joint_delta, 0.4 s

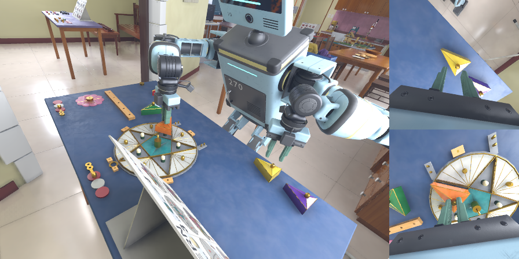R joints 124 11 -89 77 -88 93 73, 557 -18 81, 0 0 -100, 12 99 0, 13. L joints 111 81 -70 134 -84 98 84, 361 350 92, 0 0 -100, -51 86 0, 34. Torso joints 346. Base. Camera 910 498 495, -58 -57 -58, -76 63 14

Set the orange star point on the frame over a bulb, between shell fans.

R500500500502498499500487 L481533492513489474469500
